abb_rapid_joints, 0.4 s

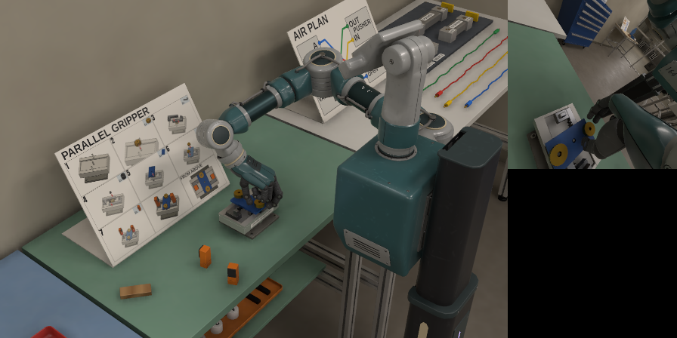R joints 94 19 -104 95 119 -103 -135, 406 -22 79, 0 1 -100, -86 -51 0, 33, tips 15 23 124, 24 71 125, 6 71 125, -10 40 66, -21 40 59. Torso joints 625. Base. Camera -443 1046 1162, 51 -63 -59, -78 -63 0
MoveAbsJ [94.2,18.6,-103.7,94.8,119.0,-103.4,-135.4], vmax, fine, tool0;
g_MoveTo 33.4;
Set_thumb [14.6,22.8,124.4];
Set_index [23.8,71.1,125.1];
Set_middle [6.4,71.3,124.9];
Set_ring [-10.2,40.4,66.0];
Set_little [-21.2,39.5,59.1];
Set_torso [625.5];
Set_base [0.0,0.0,0.0];

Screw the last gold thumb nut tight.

MoveAbsJ [94.2,18.5,-103.8,94.8,119.0,-103.4,-135.3], vmax, fine, tool0;
g_MoveTo 26.3;
Set_thumb [14.6,27.3,124.4];
Set_index [23.8,67.6,125.1];
Set_middle [6.4,67.8,124.9];
Set_ring [-10.3,40.4,65.8];
Set_little [-21.1,39.8,58.9];
Set_base [-0.1,-0.1,0.0];
